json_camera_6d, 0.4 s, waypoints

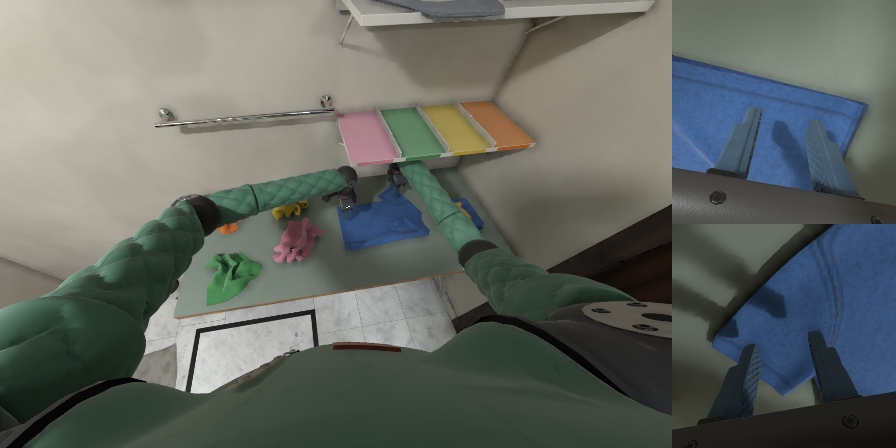R 278 -159 1087, 2 63 78, 17 76 -62, 40. L 38 -47 1004, 1 60 80, -17 -78 60, 38. Base. Head -9 54. Camera 1603, 0 -57 -82
{"right": {"position": [0.278, -0.159, 1.087], "rotation": [0.986, -0.140, 0.093, 0.167, 0.763, -0.625], "gripper": 0.040}, "left": {"position": [0.038, -0.047, 1.004], "rotation": [-0.986, 0.138, -0.094, -0.167, -0.785, 0.597], "gripper": 0.038}, "base": [0.000, 0.000, 0.000], "head": [-0.151, 0.949]}

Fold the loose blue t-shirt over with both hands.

{"right": {"position": [0.271, -0.186, 1.122], "rotation": [0.986, -0.139, 0.093, 0.166, 0.762, -0.626], "gripper": 0.040}, "left": {"position": [0.027, -0.080, 1.044], "rotation": [-0.986, 0.137, -0.095, -0.166, -0.764, 0.624], "gripper": 0.038}, "base": [0.000, 0.000, 0.000], "head": [-0.152, 0.947]}
